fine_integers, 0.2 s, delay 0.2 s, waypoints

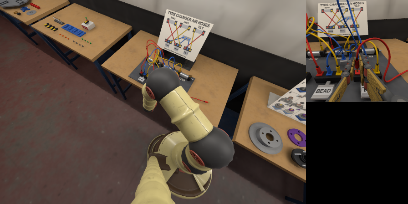R 549 182 123, 91 -37 -19, -38 -93 0, 12. Base. Camera 34 206 854, 41 7 -91, 18 -98 0
54913,18174,12254,22098,-4375,18201,1165,0,0,0

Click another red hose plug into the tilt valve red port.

56569,17461,9754,22133,-4398,18270,0,0,-20,1
